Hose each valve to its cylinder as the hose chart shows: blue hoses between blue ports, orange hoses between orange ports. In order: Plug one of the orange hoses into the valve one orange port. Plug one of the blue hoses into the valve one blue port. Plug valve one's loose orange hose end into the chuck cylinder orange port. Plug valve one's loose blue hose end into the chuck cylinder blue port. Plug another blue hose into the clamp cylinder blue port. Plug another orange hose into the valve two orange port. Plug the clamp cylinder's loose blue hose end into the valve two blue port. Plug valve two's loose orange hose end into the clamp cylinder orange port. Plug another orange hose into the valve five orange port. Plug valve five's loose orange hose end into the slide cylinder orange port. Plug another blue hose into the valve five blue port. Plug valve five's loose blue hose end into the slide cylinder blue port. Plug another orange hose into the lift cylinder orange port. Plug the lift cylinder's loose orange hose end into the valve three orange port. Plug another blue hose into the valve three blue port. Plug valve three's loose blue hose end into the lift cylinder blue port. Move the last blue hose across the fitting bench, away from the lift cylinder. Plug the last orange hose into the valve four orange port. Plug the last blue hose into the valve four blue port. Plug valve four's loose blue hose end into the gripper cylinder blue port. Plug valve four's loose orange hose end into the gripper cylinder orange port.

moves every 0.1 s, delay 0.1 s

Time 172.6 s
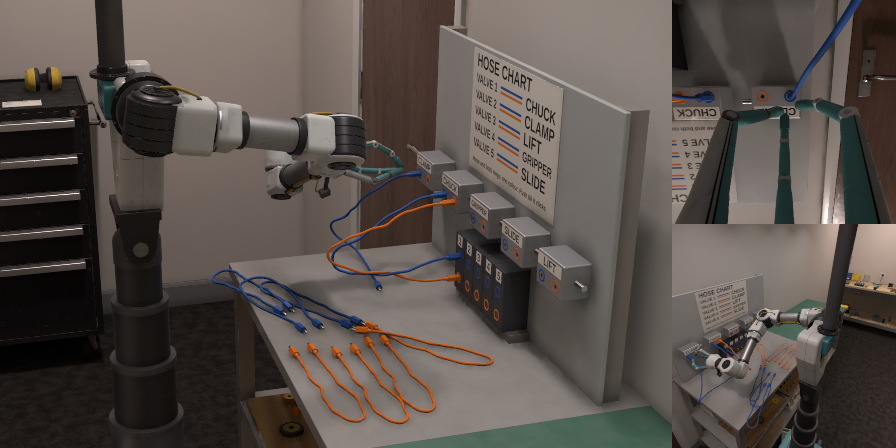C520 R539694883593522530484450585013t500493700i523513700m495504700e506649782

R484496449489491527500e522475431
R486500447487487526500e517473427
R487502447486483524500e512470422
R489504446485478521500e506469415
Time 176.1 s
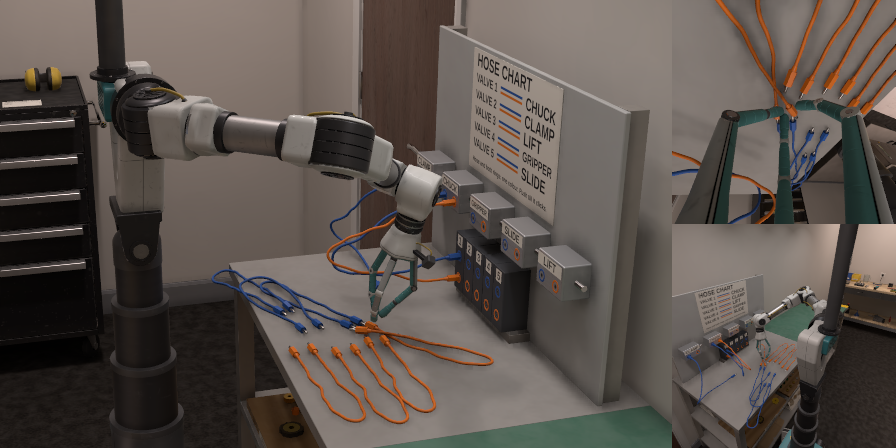C520 R527741779474596509405476482014t500493700i523514699m495504700e505628701

R496519503501498500500e503508506
R496519502e503507506
R497517501e502507504
R498512501e501507502
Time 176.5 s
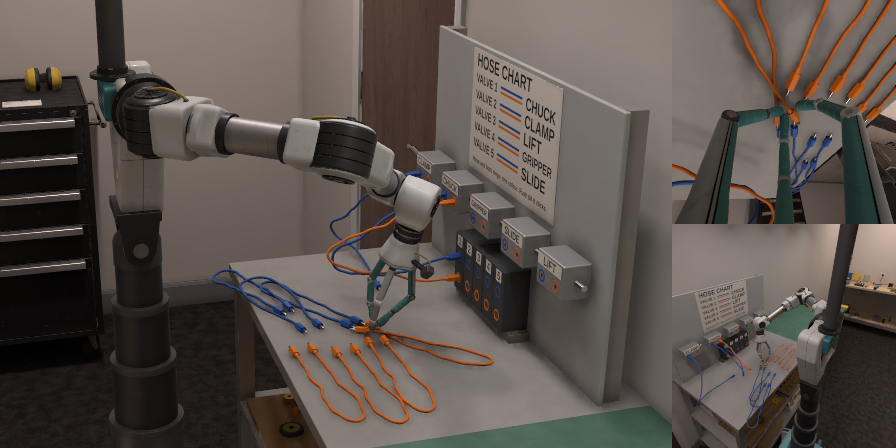C520 R526747779473596510405476480014t500493700i523514699m495504700e506630703

R499508501e500505500
Re500504501
hold
hold
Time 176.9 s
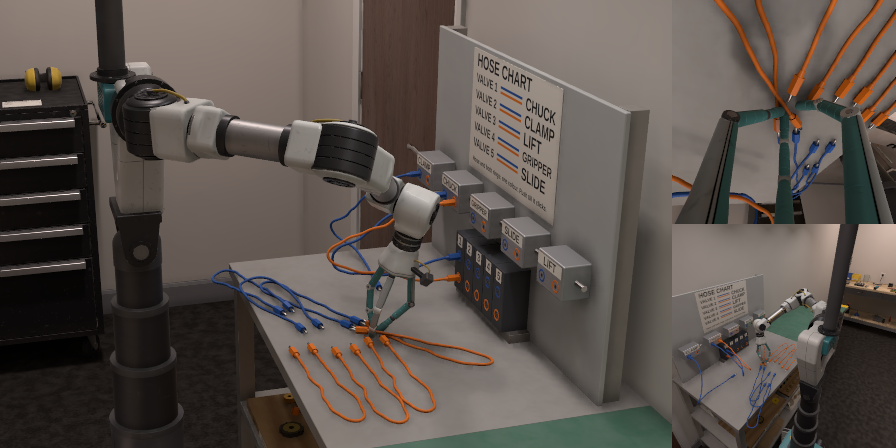C520 R526750780474596510405476480013t500495699i523514699m495504700e506632704

hold
hold
hold
hold
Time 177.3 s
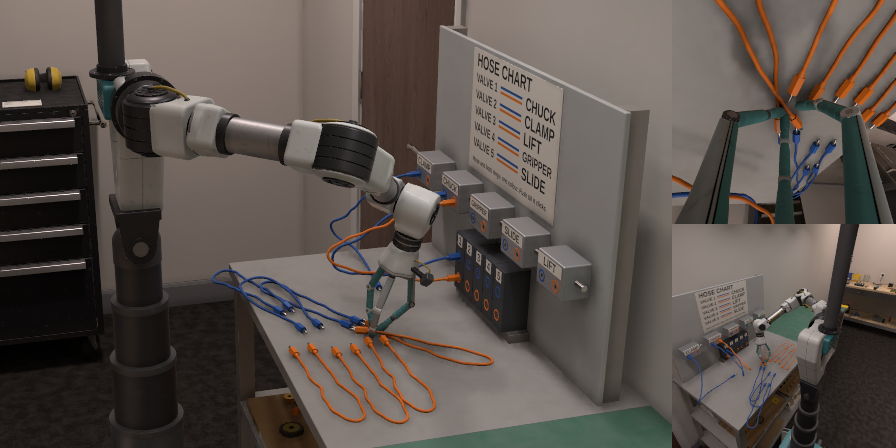C520 R526750780474596510405476480013t500495699i523514699m495505700e506632704

Rt500503499i492495501m505496496
Ri485491495
Rt500503499i485491495m504496497
Ri485491494
Ri487492495
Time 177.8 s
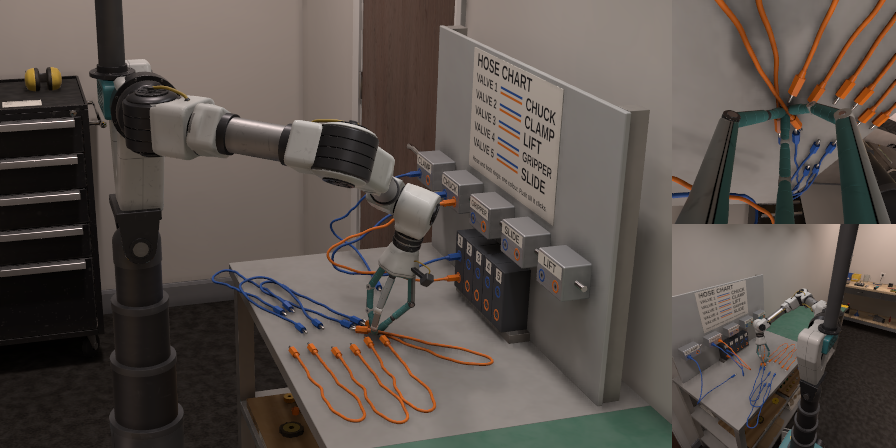C520 R526751780474596510405476480003t500496698i512507697m496504698e506632704

Ri486492495
hold
Ri486492494
hold
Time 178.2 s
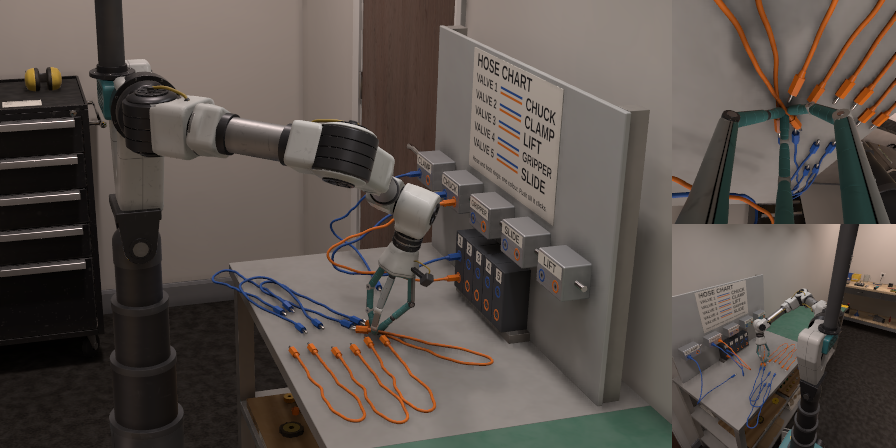C520 R526751780474596510405476480002t500496698i511506697m495504698e506632704

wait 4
R497497500499502500500
R498492499499504500500
R499486499500509500500
R502480500500514500500i486492494
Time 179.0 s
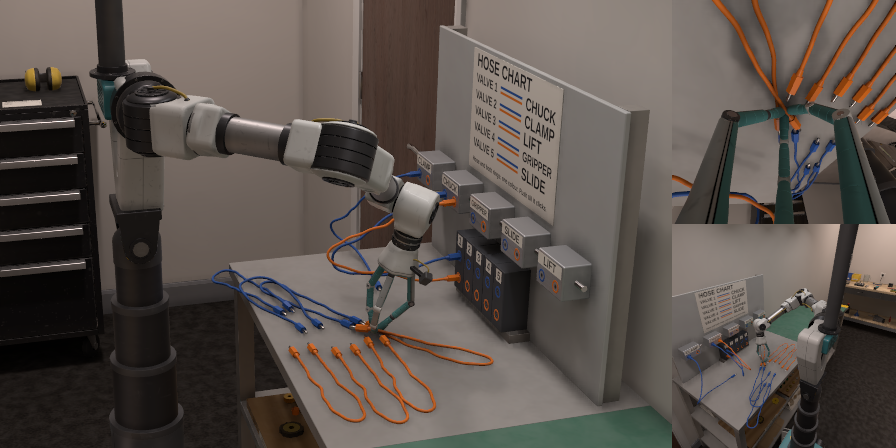C520 R525749779474596510404476483003t500495699i511506697m495503698e506632704

R507478505500521500500
R513479510500526500500
R517482514500530500500e499493498
R519484516500531500500i486492494e501493501
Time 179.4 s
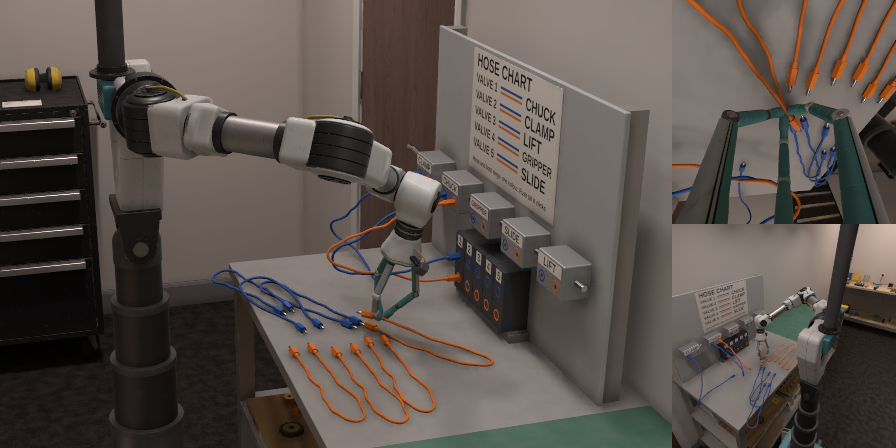C520 R529743782478596516403476507002t500495699i511505697m495503698e504629700

R520485517500532500500e501493502
R520484519500532500500e502494504
R520485519500533500500
R519486519500533500500i485493494
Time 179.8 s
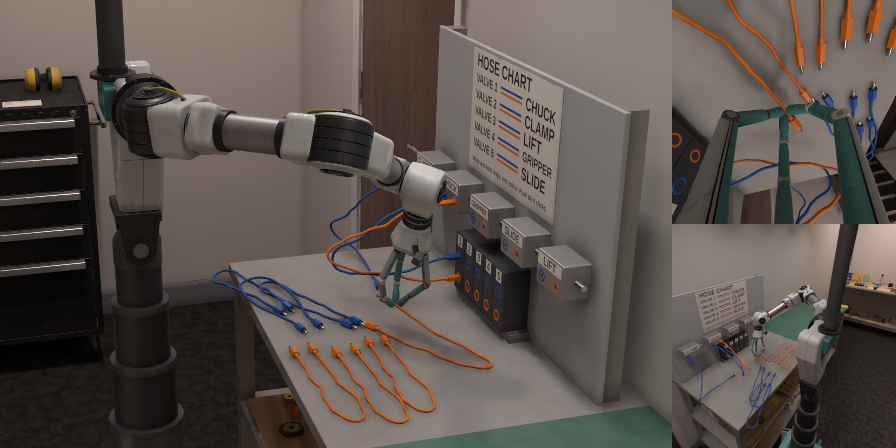C520 R537738788485596523413476543002t500495699i510505697m495503698e504626700

R518488519500533500500
R516491519501533500500
R513495519501533500500e503496507
R510500519502533500500i485493494
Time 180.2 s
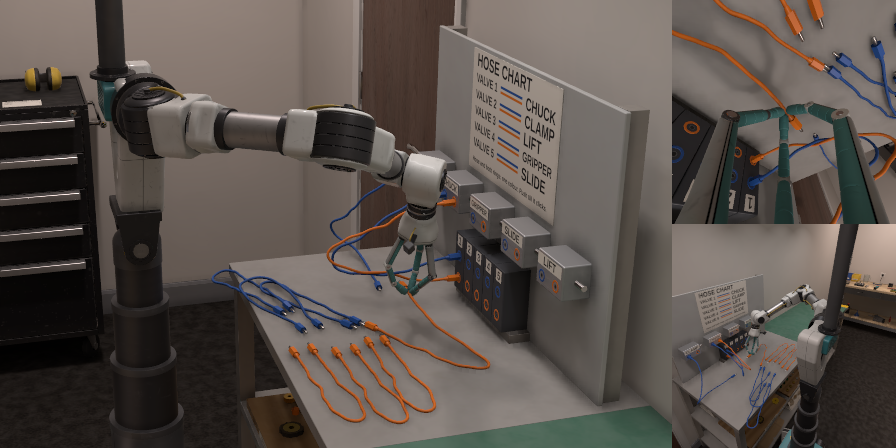C520 R544734794495596528436476573002t500495699i510505697m495503698e505625702

R508502520502532499500
R507504519502532499500
R507505520502533499500
R507505519502533499500i485493494
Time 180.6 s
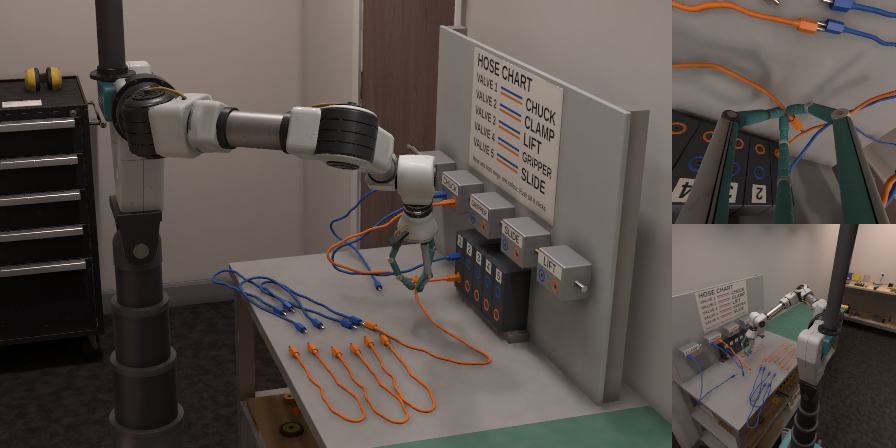C520 R548735801507595529468474591002t500495699i510504697m495503698e507625705

R507505519503533499500e506511511
R508505516503533499500
R508504513502533499500
R508505510502533499500
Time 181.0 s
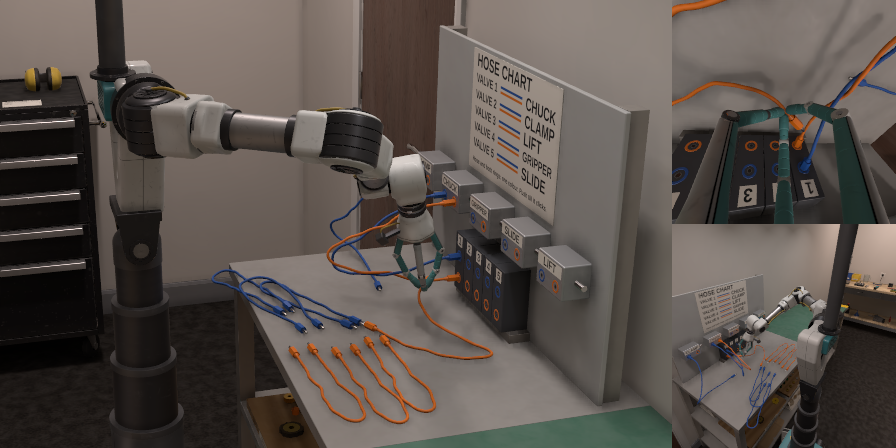C520 R552738807518595527505472596002t500494699i510504697m495503698e509628710

R509503508502533498500
R508504506501533498500e504514513
R508503505501532498500e505513517
R508503506501529498500e505511518
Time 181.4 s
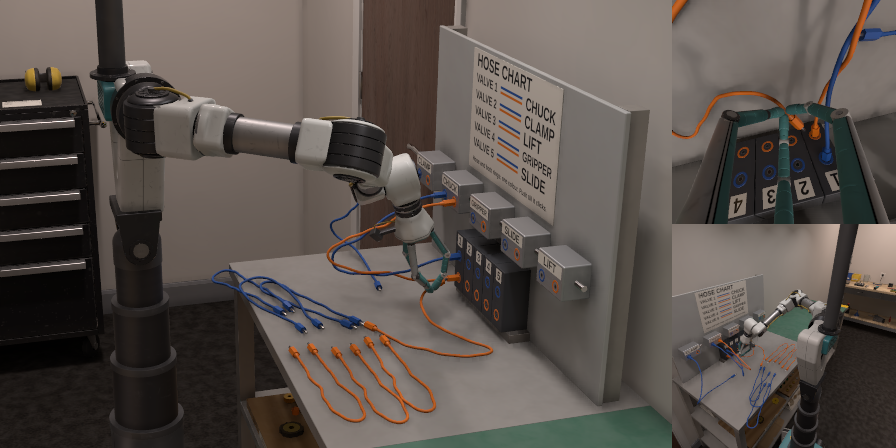C520 R556739808529594519541470586002t500494699i510504697m495503698e510633714

R506503505501523498500
R504502504500517498500
R502500502500510499500
R500499501
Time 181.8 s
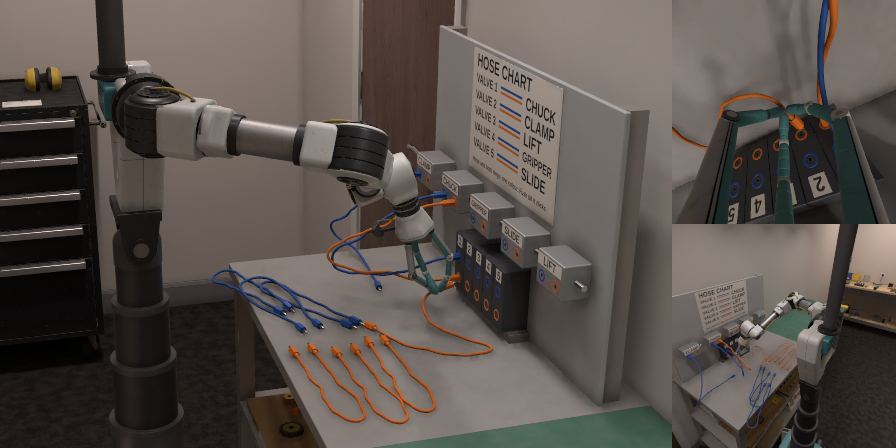C520 R559740809535593511562469572002t500494699i510504697m495503698e512637720

hold
hold
hold
hold
